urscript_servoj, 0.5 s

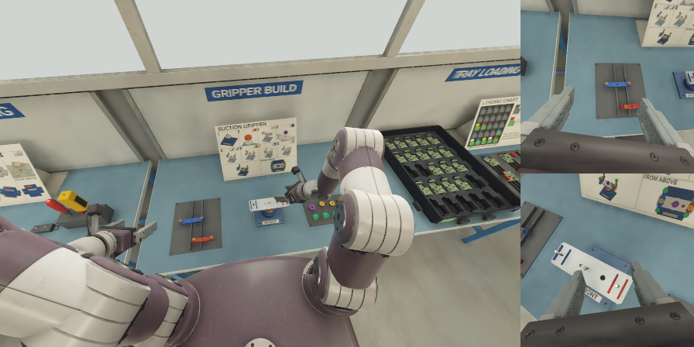R joints 18 21 57 93 -71 -36 -160, 442 -178 158, 46 44 -77, 61 -78 -9, 68. L joints 60 -1 30 138 94 39 20, 308 336 308, 66 -12 -75, -20 -98 -1, 94. Torso joints 905. Base. Camera 15 -11 893, 60 -9 -80, -15 -99 0
servoj([0.3064, 0.3689, 1.0028, 1.6279, -1.2449, -0.6347, -2.7906]) # right
rq_move(71) # right
servoj([1.0494, -0.0204, 0.5215, 2.4023, 1.6334, 0.6825, 0.3417]) # left
rq_move(0) # left
set_torso([0.905])
set_base([0.000, 0.000, 0.0000])

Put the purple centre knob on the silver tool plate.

servoj([0.2491, 0.2645, 1.0902, 1.6448, -0.8829, -0.5005, -2.7460]) # right
